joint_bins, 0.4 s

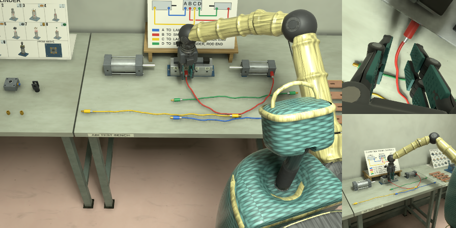R joints 124 9 38 83 -43 -58 50, 838 -3 87, 0 0 -100, -10 -100 0, 32. Torso joints 586. Base. Camera -388 500 1476, 58 -20 -79, -32 -95 1

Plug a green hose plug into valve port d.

125 136 148 142 107 122 47 72 129 128 128 128
